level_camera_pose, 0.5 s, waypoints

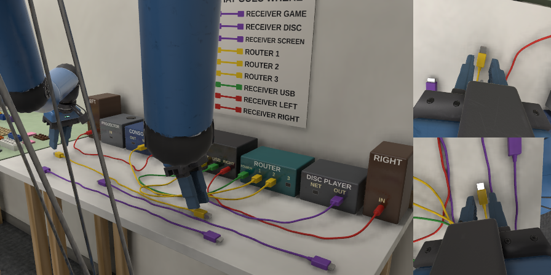R -19 391 814, 28 94 -20, -57 0 -82, 24. L -454 378 1193, -27 94 21, 64 1 77, 28. Base. Camera 426, 0 29 96, 100 0 0
R495598453528594480443500418024 L387594548473594521564501577028 B500500500

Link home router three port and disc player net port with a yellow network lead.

R497602455528594481443500418024 L387603547473594522563500577028
